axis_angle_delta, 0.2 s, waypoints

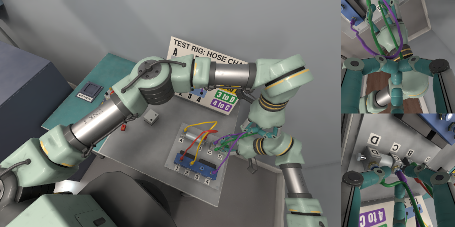R 566 -111 98, -16 50 -85, -27 81 52, 25, tips 0 -22 146, 18 10 146, -16 12 144. L 581 -135 315, 10 -32 -94, 95 31 0, 0, tips 0 7 135, 8 -4 130, -6 -6 135. Base. Camera 223 -6 765, 41 25 -88, 65 -76 9

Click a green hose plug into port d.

right position: -0.1 0.0 -0.4; rotation: -0.87 0.49 -0.07 0.8; gripper: 1.3; thumb: 0.0 0.5 -0.2; index: -0.6 -0.3 -0.2; middle: -0.1 -0.2 0.0
left position: 0.1 0.0 0.1; rotation: -0.30 -0.63 -0.71 0.5; thumb: 0.0 -1.1 -0.9; index: -0.6 0.3 -0.4; middle: 1.4 1.1 -1.2
base: 0.0 0.0 0.0
